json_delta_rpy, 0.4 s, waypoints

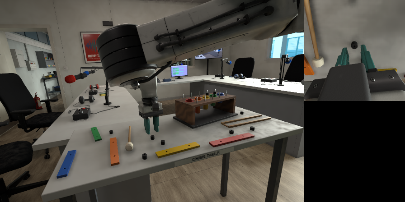R 789 64 47, 0 0 -100, -21 -98 1, 32. Base. Camera 297 429 340, 77 -59 -25, -62 -78 -6

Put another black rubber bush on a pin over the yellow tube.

{"arm": {"position": {"x": 0.5, "y": -0.7, "z": -31.8}, "rotation": {"roll": 0.0, "pitch": -0.1, "yaw": 0.0}, "grip": 0.00}, "base": {"forward": 0.2, "left": 0.1, "turn_left": 0.0}}
